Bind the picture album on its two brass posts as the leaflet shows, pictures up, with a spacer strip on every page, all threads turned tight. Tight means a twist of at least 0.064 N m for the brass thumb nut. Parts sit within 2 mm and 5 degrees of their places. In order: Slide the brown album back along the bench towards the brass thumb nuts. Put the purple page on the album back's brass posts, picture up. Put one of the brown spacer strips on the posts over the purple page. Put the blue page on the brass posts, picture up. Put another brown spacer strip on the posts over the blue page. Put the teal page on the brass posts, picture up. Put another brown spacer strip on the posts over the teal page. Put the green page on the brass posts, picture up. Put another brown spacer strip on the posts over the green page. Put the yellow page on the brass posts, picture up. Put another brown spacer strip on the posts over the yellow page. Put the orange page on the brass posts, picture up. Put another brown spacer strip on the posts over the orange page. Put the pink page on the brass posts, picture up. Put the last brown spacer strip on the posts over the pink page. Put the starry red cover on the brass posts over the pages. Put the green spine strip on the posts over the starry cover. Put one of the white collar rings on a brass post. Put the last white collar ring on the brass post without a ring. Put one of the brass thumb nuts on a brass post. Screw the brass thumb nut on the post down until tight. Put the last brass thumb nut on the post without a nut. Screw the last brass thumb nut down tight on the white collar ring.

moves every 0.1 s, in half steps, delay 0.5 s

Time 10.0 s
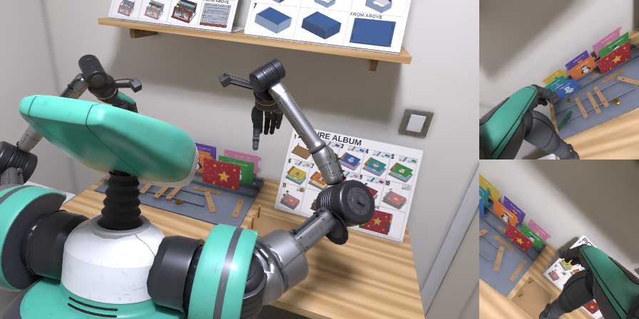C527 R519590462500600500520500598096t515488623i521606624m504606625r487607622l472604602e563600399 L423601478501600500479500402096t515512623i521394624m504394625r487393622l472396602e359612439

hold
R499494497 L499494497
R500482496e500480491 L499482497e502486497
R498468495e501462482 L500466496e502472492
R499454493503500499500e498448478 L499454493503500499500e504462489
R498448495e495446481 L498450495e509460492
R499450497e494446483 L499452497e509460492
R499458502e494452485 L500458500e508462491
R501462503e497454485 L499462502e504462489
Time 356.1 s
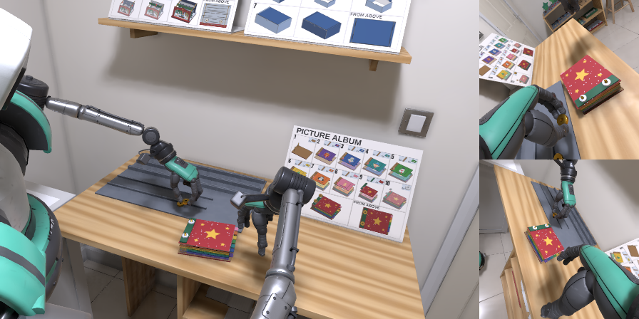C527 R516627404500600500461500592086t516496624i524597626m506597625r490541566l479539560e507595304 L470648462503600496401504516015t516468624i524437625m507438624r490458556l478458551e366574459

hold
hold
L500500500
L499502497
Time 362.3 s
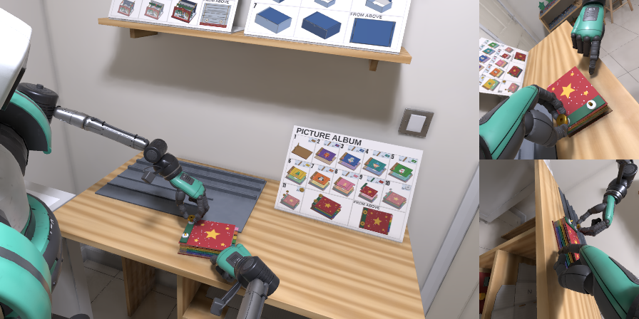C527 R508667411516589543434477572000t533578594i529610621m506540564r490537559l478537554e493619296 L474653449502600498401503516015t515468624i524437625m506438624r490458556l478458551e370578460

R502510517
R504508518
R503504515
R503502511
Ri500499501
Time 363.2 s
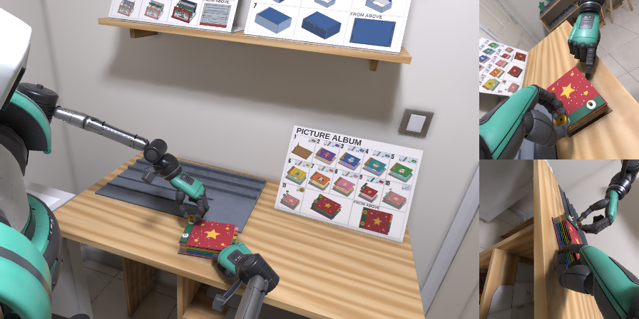C527 R508669415516589543434477572000t533578594i529610621m506540564r490537559l478537554e492619301 L474653449502600498401503516015t515468624i524437625m506438624r490458556l478458551e370578460

L500502500500504500500t502483494i498510497m500507497
L499504502502528501500t502481493i498511497m500508497
Ri498500500 L501504503502554501500t502480493
L502504504501568498500
L502504504498584499500i498511496
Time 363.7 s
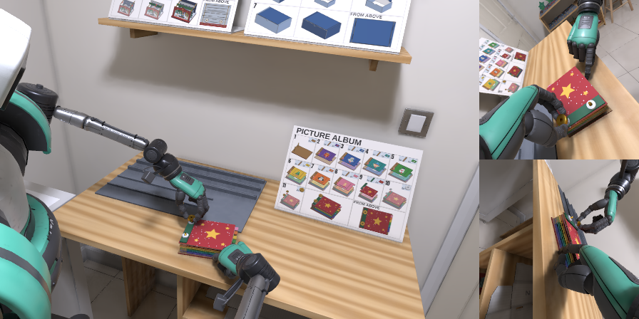C527 R509669416515589543434477571000t533578594i530609621m506540564r490537559l478537554e492619302 L474653449502600498401503516015t515468624i524437625m505438624r490458556l478458551e370578460

L503504502497600501500e571540504
R501502503 L504504500499610502500
L505502498499612502500
L504502498499612502500
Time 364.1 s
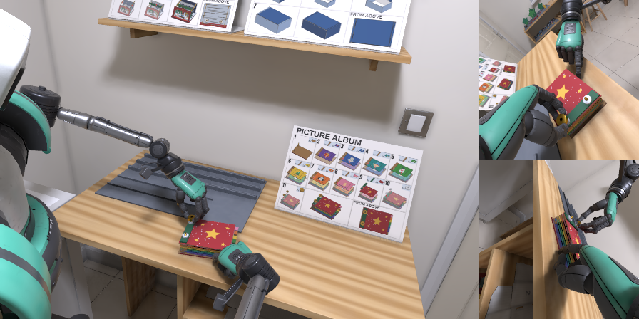C527 R509669416516589543434477572000t533578594i529610621m506540564r490537559l478537554e492619302 L474653450502600499409502540014t515467624i524438625m505438624r490458556l478458551e372580460

L505502496499612502500
L505502496499612502500e606508479
L506500494501612503500
Ri500501500 L504500493501612503500e585490477
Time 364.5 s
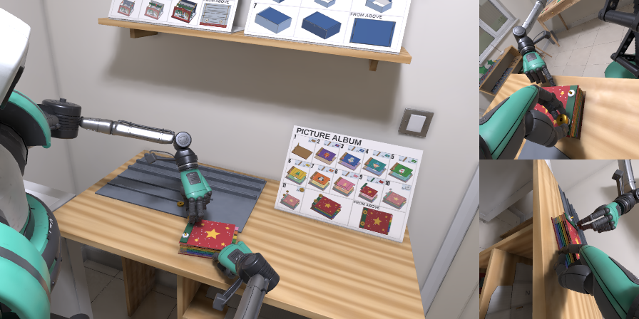C527 R508669416516589543434477572000t533578594i528610621m506540564r490537559l478537554e492619302 L474653450502600497459503591014t516467624i523438625m505439624r490458556l478458551e385587461

L506498494501608503500t499483494i499509497m500505498e570468482
L504498498501572503500t499493498i499504499m500502499e546464492
L502498497499526502500t499501500i499500500m500499500
L501500498500468500500t499502500i499499500m500499500e491488508
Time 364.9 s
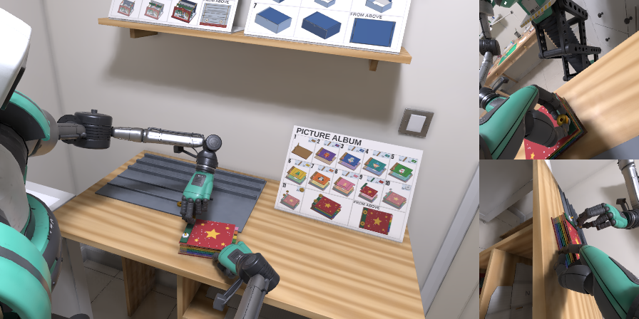C527 R508669416515589543434477571000t533578594i528610621m506540564r490537559l478537554e492619302 L475653450500600497538503592014t516468624i523438625m505439624r490458556l478458551e407592457

L502500501501420498500t499502500i500499500m500498500
Ri501500500 L500500504501394498500t499501500i500499500m500497500
L498502503498388499500t500504500i500496500m500495500r500500501
L495502504499388497500t500505500i500494500m500495501r500502503l501502503
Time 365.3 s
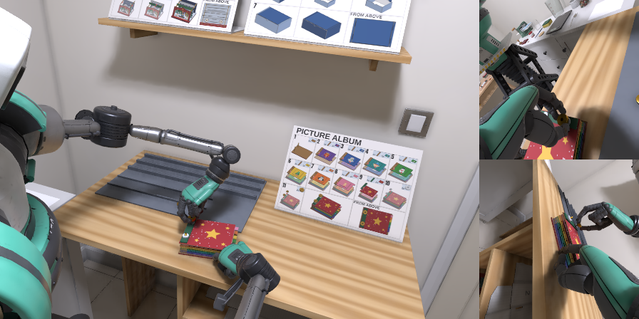C527 R509669416515589543434477571000t533578594i528610621m506540564r490537559l478537554e492619302 L475653450497600498584503553015t517468624i524437625m505439624r490458556l478458551e420587454

L495500504499388497500t499505500i500496500m501496501r500502506l500502505
L496500502499388497500t499503500i500499500m501497501r500501504l500501504e390476516
L496500502500388496500t499501500r500500502l500500502
L496498502500392496500r500500502l500500502
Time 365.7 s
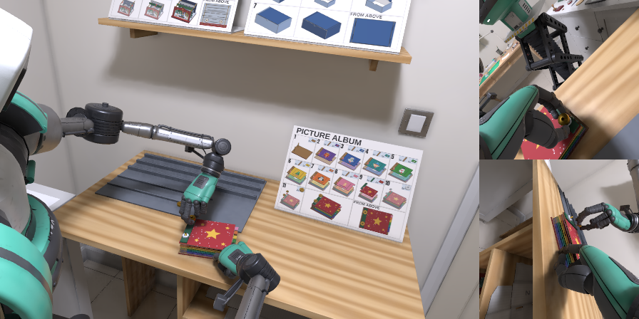C527 R509669416515589543434477572000t533578594i529610621m506540564r490537559l478537554e492619302 L475653450498600498541503591021t516471624i523434625m505436624r490458556l478458551e414587457

L496498502500396496500
Ri500499500 L497500501499408497500r500500502
L497500498499424497500r500500502l501500502
L499498497502434497500r500500502
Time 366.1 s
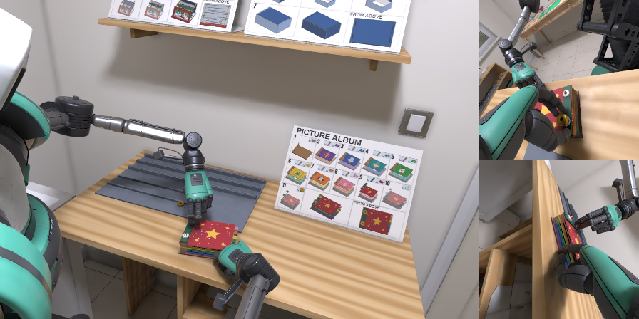C527 R509669416516589543434477572000t533578594i529610621m506540564r490537559l478537554e492619302 L475654450500600497461502592031t515476624i523430625m506431625r490459561l478460555e393585461

L499498497501438498500r500500502
L499498497501438498500l500500501
L501498498501438498500
L500498500501438498500
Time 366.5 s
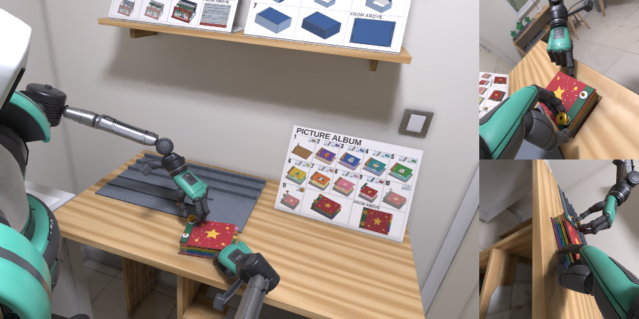C527 R509669416516589543434477572000t533578594i529610621m506540564r490537559l478537554e492619302 L474654450502600498410503543031t515476624i523430625m506431625r490459564l478460557e375578461

L500500500501430498500
L503500499501414498500
L505498498501402498500e555532508
L504498498501394498500
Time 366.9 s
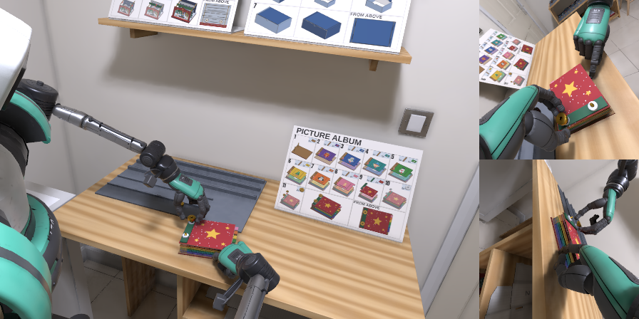C527 R508669416515589543434477572000t533578594i529610621m506540564r490537559l478537554e492619302 L474653450503600500400503499031t515476624i523430625m506431625r490460566l479461559e370576460

Ri501499501 L504496498503388499500
L500500496502386501500
L501500494502402501500e597544486
Ri501500500 L500500496501444503500
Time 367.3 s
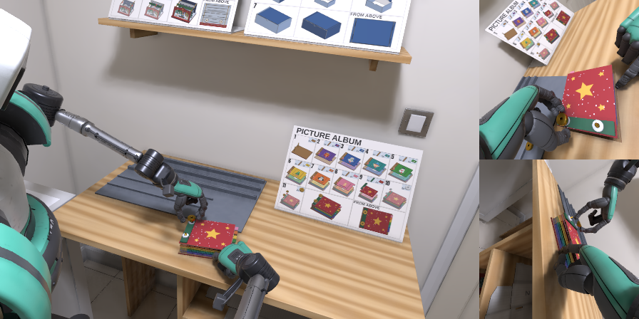C527 R508669416516589543434477572000t533578594i528610621m506540564r490537559l478537554e492619302 L474653449503600501416503445031t515476624i523430625m506431625r490460566l479461559e373579460

hold
Ri501500500
hold
hold
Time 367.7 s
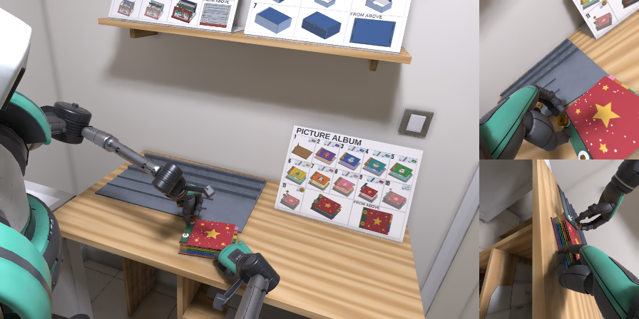C527 R509669416516589543434477572000t533578594i529610622m506540564r490537559l478537554e492619302 L474653449502600503481503402031t515476624i523430625m506431625r490460566l479461559e390589460

hold
Ri501501499 L501502503500498500500
hold
Ri500499500
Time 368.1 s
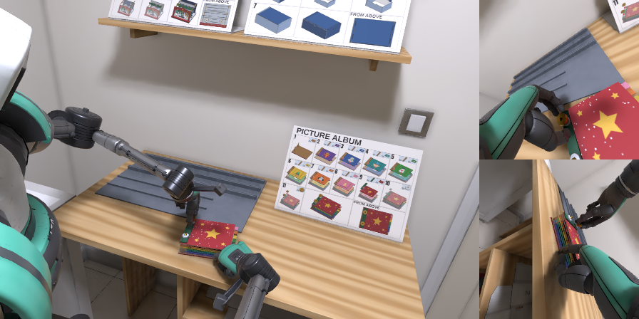C527 R509669416516589543434477572000t533578594i529610622m506540564r490537559l478537554e492619302 L474653449501600504497504400031t515476624i523430625m506431625r490460566l479461559e398592459

hold
hold
Lt500496500i500503500m500504500
Ri500498501 Lt500491500i500508500m500510500
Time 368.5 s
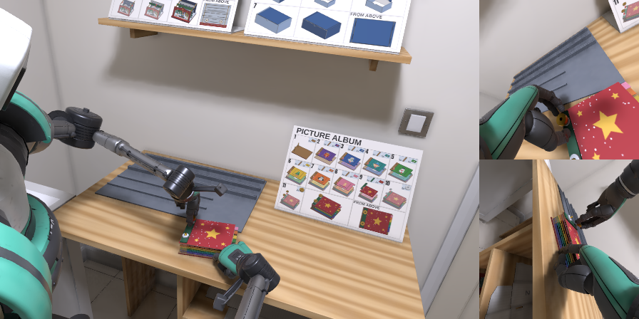C527 R509669416516589543434477572000t533578594i529611621m506540564r490537559l478537554e492619302 L474653449500600504498504400031t515476624i523430625m506431625r490460566l479461559e398592459

Lt500489500i500511500m500511500
Lt500494500i500507500m500502500
Lt500498499i500500499m500501498
Lt501490496i499503498m500505496r500500498l500500498
Lt502484494i498506497m499509496r500500497l501500497
Lt501488496i499506498m499507497r500500497
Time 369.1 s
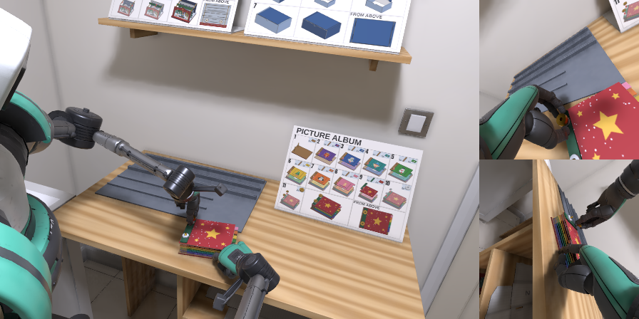C527 R509669416515589543434477572000t533578594i529610621m506540564r490537559l478537554e492619302 L474653449500600504498504400020t515470624i524435625m506436626r490460566l479461559e398592459

Lt502487496i499508498m500509497r500500497l501499498
L500498500500502500500i499509498m500509497r500500497l500500498
L500498500500518500500t501486496r500500497l500500498
L499500502499556502500r500500497l500500498
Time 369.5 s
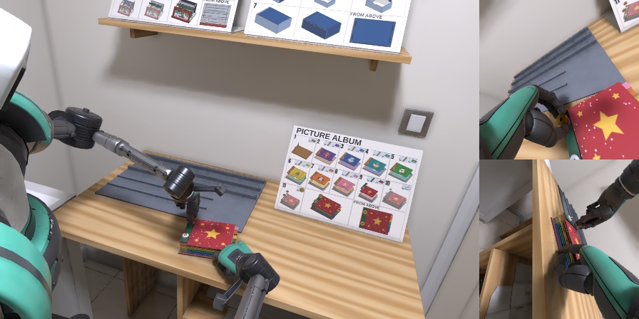C527 R508669416515589543434477572000t533578594i529610621m506540564r490537559l478537554e492619302 L474654449500600503498504400016t515468624i524436625m507437625r490459565l478461558e398592459

Ri500498500 L499500502499590502500t501485495l500499498
L498500503499606502500t501483494r500499497l500499498
L497502505500610500500t502481493i498509497m500509496l500499498
L497502505497608501500t502480493i498510497
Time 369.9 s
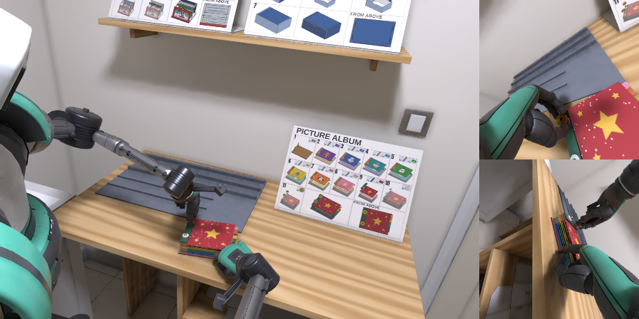C527 R508669416515589543434477572000t533578594i529610621m506540564r490537559l478537554e492619302 L474654449500600504495504400015t515467624i524436625m506438625r490460561l479460555e398592459

Ri500497501 L498502503497602501500t501480493r499499499l500499499
L498502503498586499500t500481493
L498502503498570499500r500499499
Ri500496502 L500504504499564502500
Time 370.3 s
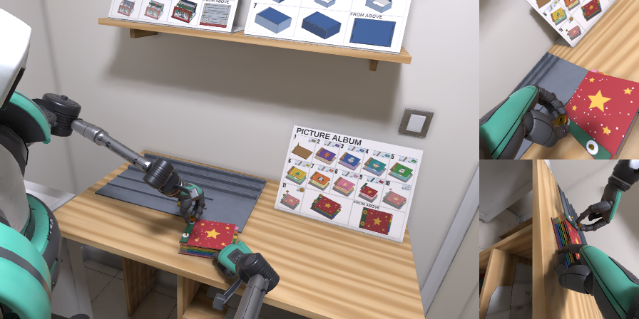C527 R508669416516589543434477572000t533578594i528610621m506540564r490537559l478537554e492619302 L474653449501600503435503424015t515468624i524437625m506439625r490459558l479459552e384585461

L500504504499562502500
L500504504497562501500
Ri501497501 L501504503497562501500
L501504503499564502500
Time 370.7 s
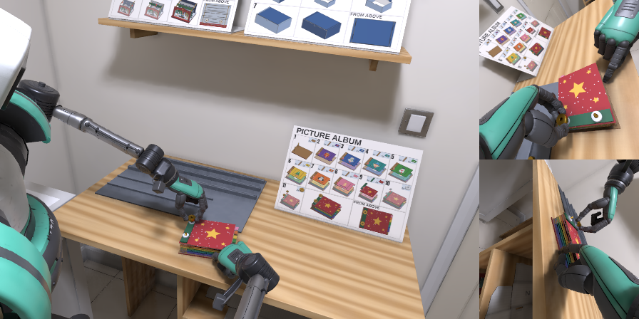C527 R508669416516589543434477572000t533578594i529610621m506540564r490537559l478537554e492619302 L474653450503600501402503483014t516467624i523437625m506439625r490458556l478458551e371576460

L501504503499576502500e546514508
L502502501499590502500t499481493i499511496r499499500
Ri500498501 L503502499497602501500
L503502499496610502500
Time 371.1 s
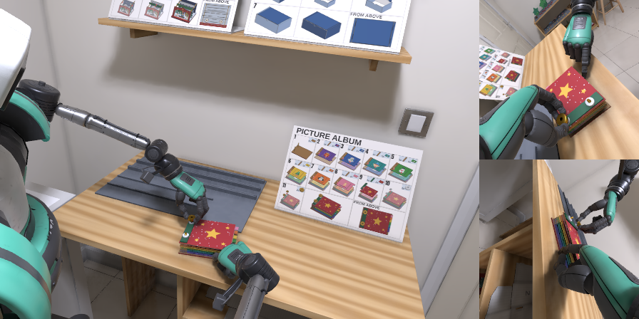C527 R508669416516589543434477572000t533578594i529609622m506540564r490537559l478537554e492619302 L474653450503600499404503528014t516467624i523437625m506439625r490458556l478458551e372576460

L504502498498612503500
L504500498500614504500e612518485
Ri500499500 L505500496500614504500
L505500496500614504500
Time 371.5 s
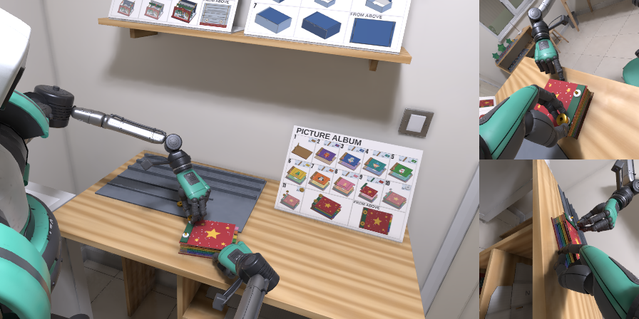C527 R508669416516589543434477572000t533578594i529609622m506540564r490537559l478537554e492619302 L475653450503600498436503577014t516467624i524437625m506439625r490457556l478458551e380579462

L503498495501612503500
L503498495501612503500t499482493i498509497m500508497e572492474
L503498495500584504500t500491498i499504499m500504499
Lt501500500i499500500m499500500
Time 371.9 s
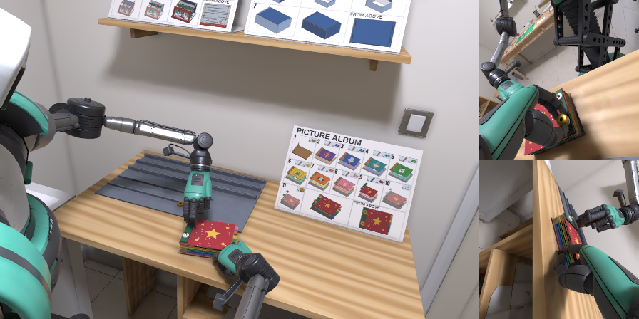C527 R508669416516589543434477572000t533578594i529609622m506540564r490537559l478537554e492619302 L475653450501600497513503599014t515467624i525438625m506439625r490457556l478458551e401585460

Ri500499500 L501498498502478501500t500501500i500499500m500499500
L500500500502428501500t499501500i500499500m500498500
Ri500500501 L497500501500398500500t499502500i500499500m500498500e443504523
Ri500499501 L496502502498390499500t500503500i500497500m500497500
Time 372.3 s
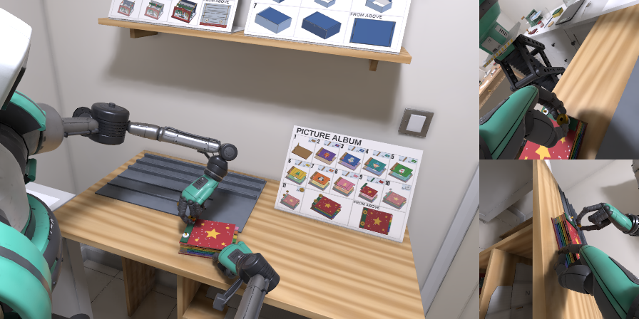C527 R508669416515589543434477572000t533578594i529609621m506540564r490537559l478537554e492619302 L475654450498600497580503559014t515467624i525437625m506439625r490457556l478458551e419586455

L496500502499388497500t500506500i500495500m500494500r500500503l500500502
Ri500499500 L496500502499388497500t500506500i499496500r500501504l501502505e395486523
L496500502499388497500t500503500i499498500r501504505l501503504
L496500502499388497500m500498500r500502505l501502504
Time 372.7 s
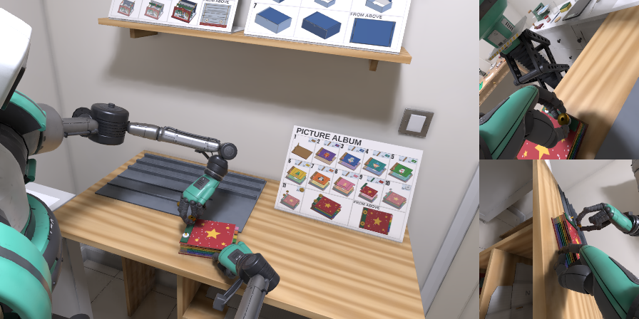C527 R509669416515589543434477572000t533578594i529610621m506540564r490537559l478537554e492619302 L476654450498600498562503578019t515470624i525435625m506437625r490457556l478458551e418586455

L495500502499390497500r500499504l500500503
L496500500499392497500r500499503l500500503
L496500500499402497500r500500502
L497498498499420497500
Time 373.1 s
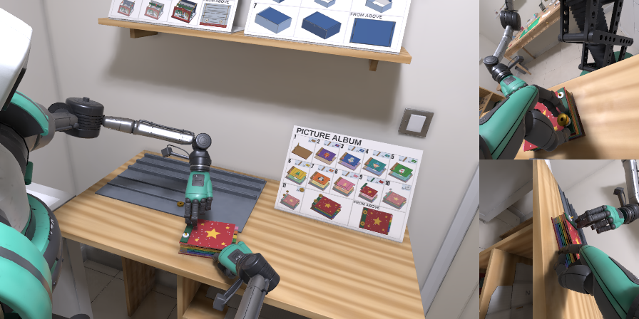C527 R509669416516589543434477572000t533578594i529610621m506540564r490537559l478537554e492619302 L475654450500600497485503599030t515476624i524430625m506431625r490458560l478460555e400585461

L499500497499434497500r500501501
L499500497501438498500
L499500497501438498500
L499498497501438498500
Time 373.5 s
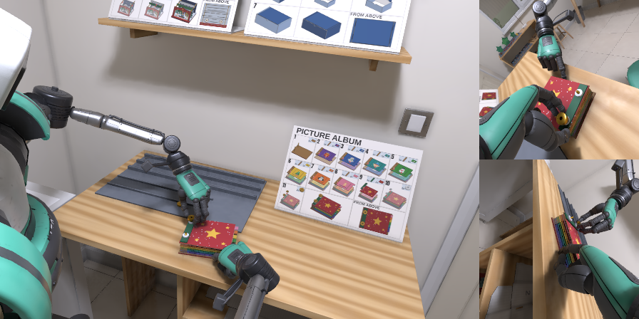C527 R508669416516589543434477572000t533578594i529610621m506540564r490537559l478537554e492619302 L475654451502600499419502558031t515476624i524430625m506430625r490459565l478461559e379580462

L501498498501438498500
L501500498500432500500
L503500499501418498500
L503498499501404498500e551526508
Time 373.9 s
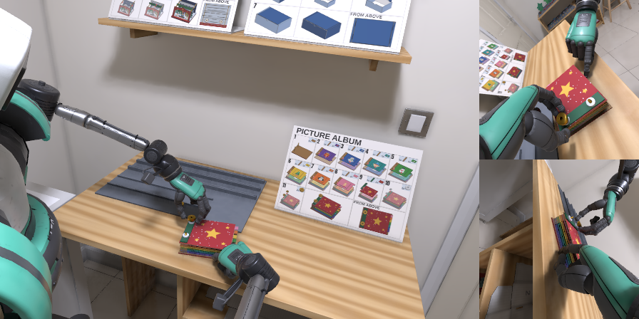C527 R508669416516589543434477572000t533578594i529610621m506540564r490537559l478537554e492619302 L474654450503600500401503512031t515476624i524430625m506430625r490460566l478461559e371576460

L504496498501394498500
L504496498503390499500
Ri501500500 L502500497502388501500
L500500496502398501500
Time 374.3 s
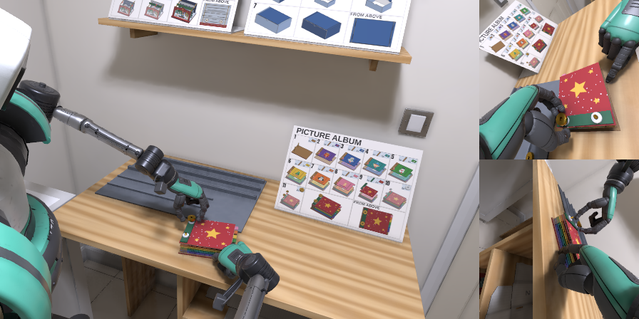C527 R508669416516589543434477572000t533578594i529610621m506540564r490537559l478537554e492619302 L474654450502600501407502464031t515476624i524430625m506430625r490460566l478461559e371577460

L500500496501438503500
L499502497501478503500
hold
hold
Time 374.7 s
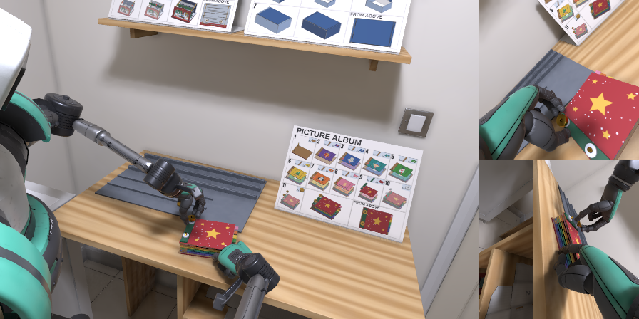C527 R508669416516589543434477572000t533578594i529610621m506540564r490537559l478537554e492619302 L474653450503600502459503409031t515476624i524430625m506430625r490460566l478461559e385585461

hold
hold
Lt500498500i500502500m500502500
Lt500493500i500508500m500508500
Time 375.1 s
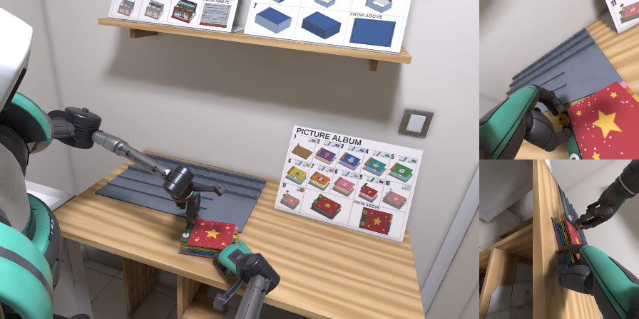C527 R509669416516589543434477572000t533578594i529610621m506540564r490537559l478537554e492619302 L475654449501600503496503400031t515476624i524430625m506430625r490460566l478461559e397592459

Ri500499501 Lt500489500i500511500m500511500
Lt500492500i500508500m500507500
Lt500499499i499500499m500499499
Ri501501500 Lt501491496i498503497m500502497r500500498l501500498
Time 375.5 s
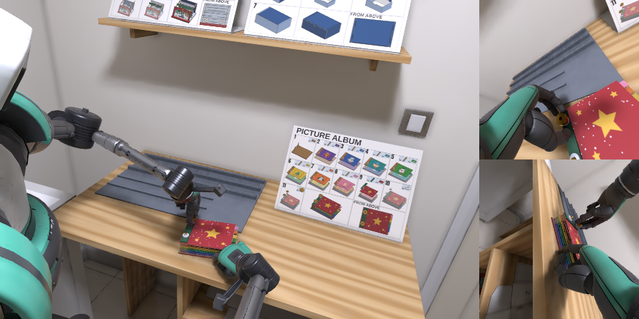C527 R509669416516589543434477572000t533578594i529610621m506540564r490537559l478537554e492619302 L474654449501600503495503400031t515476624i524430625m506430625r490460566l478461559e397592459

Lt502483493i498508496m500507495r500500497
Lm500508496r500500497l501500497
Ri500499500 Lt502484495i499512497m500510497r500500497
L500498500500502500500r500500497l500500498
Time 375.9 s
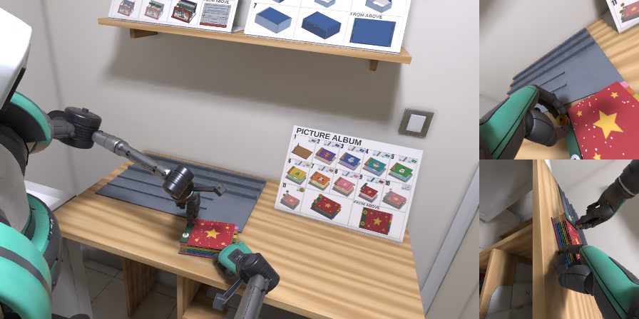C527 R508669416516589543434477572000t533578594i529609622m506540564r490537559l478537554e492619302 L474653449501600504496504400017t515469625i524437626m506437626r490460566l478461559e397592459

L500498500500510500500r500500497l500500498
Ri500500499 L499498502499546502500t502483494i498510497r500500497l500499498e462472511
L499500502499584502500
Ri500499499 L498500503500604500500r500499498l500499498
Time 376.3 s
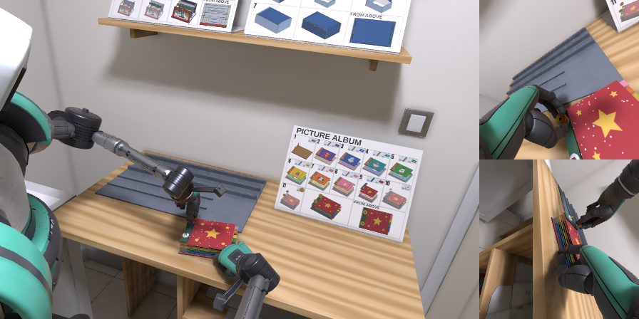C527 R509669416516589543434477572000t533578594i529611622m506540564r490537559l478537554e492619302 L474654449500600503495503400015t515466623i524436625m506436624r490460563l479461556e397592459

Ri500498500 L496500502500610500500
Ri500497500 L498502503499606502500
Ri501500500 L498502503497602501500m500507497r500499499l500499499
L498502503497588501500
